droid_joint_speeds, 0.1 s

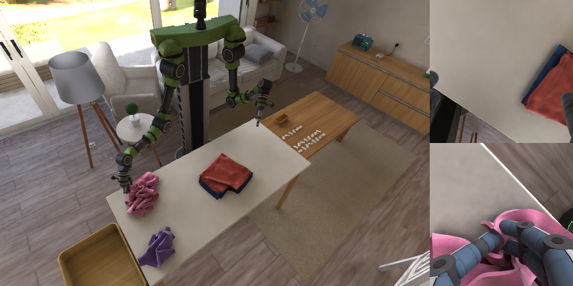R joints 62 21 73 21 -58 146, 386 -736 815, 1 0 -100, -84 55 -1, 0, tips 0 -9 145, 12 6 146, -12 7 146. L joints 18 2 142 44 -106 149, 435 209 1081, 14 -12 -98, 74 -65 18, 126, tips 0 75 146, 12 -74 146, -12 -74 146. Torso joints 656. Base. Camera 1282 -689 2140, -56 36 -75, 50 87 5

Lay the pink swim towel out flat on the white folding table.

[0.00, 0.02, 0.09, -0.02, -0.10, 0.04, 1.00, 0.000, 0.000, 0.000, 0.000, 0.000, 0.000, 0.000, 0.000, 0.000, 0.00, 0.00, 0.00, 0.00, 0.00, 0.00, 0.00, 0.000, 0.000, 0.000, 0.000, 0.000, 0.000, 0.000, 0.000, 0.000, 0.000, 0.000, 0.000, 0.00]
